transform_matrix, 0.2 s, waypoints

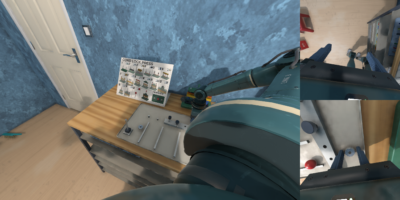R 253 -553 840, 0 0 -100, 43 -90 0, 40. L 365 301 1076, 17 3 -98, 17 -99 0, 110. Base. Head -42 38. Camera 93 -58 1356, 58 -53 -62, -67 -74 0
right matrix: 0.901 0.434 -0.001 0.253 0.434 -0.901 -0.003 -0.553 -0.002 0.003 -1.000 0.840; gripper: 0.040
left matrix: 0.971 0.169 0.170 0.365 0.167 -0.986 0.030 0.301 0.173 -0.001 -0.985 1.076; gripper: 0.110
base: 0.000 0.000 0.000
head: -0.734 0.666

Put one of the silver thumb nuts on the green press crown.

right matrix: 0.901 0.434 -0.002 0.254 0.434 -0.901 -0.003 -0.553 -0.003 0.001 -1.000 0.841; gripper: 0.000
head: -0.732 0.666
